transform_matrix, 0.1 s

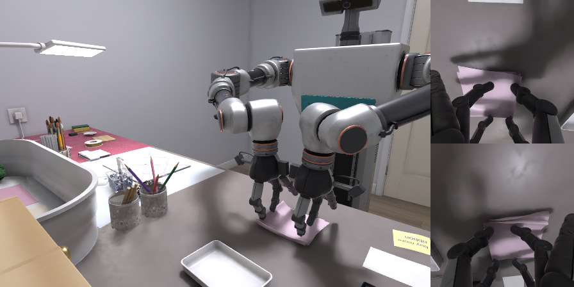R 623 27 34, -2 8 -100, -100 0 2, 28, tips 0 -24 145, 23 103 129, 0 22 147, -23 103 129. L 622 127 34, -2 -8 -100, 100 0 -2, 28, tips 0 24 145, 23 -102 129, 0 -22 146, -23 -103 129. Base. Camera 1150 335 373, -71 -65 -27, -67 74 -1
right matrix: -0.006 -1.000 -0.016 0.623 -0.997 0.004 0.082 0.027 -0.082 0.017 -0.997 0.034; gripper: 0.028; thumb: 0.000 -0.024 0.145; index: 0.023 0.103 0.129; middle: 0.000 0.022 0.147; ring: -0.023 0.103 0.129
left matrix: -0.003 1.000 -0.020 0.622 0.997 0.001 -0.076 0.127 -0.075 -0.020 -0.997 0.034; gripper: 0.028; thumb: 0.000 0.024 0.145; index: 0.023 -0.102 0.129; middle: 0.000 -0.022 0.146; ring: -0.023 -0.103 0.129
base: 0.000 0.000 0.000

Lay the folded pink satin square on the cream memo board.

right matrix: -0.005 -1.000 -0.016 0.622 -0.997 0.004 0.083 0.027 -0.083 0.016 -0.996 0.021; gripper: 0.029; thumb: 0.000 -0.025 0.145; middle: 0.000 0.023 0.147
left matrix: -0.005 1.000 -0.018 0.622 0.997 0.003 -0.080 0.126 -0.080 -0.018 -0.997 0.021
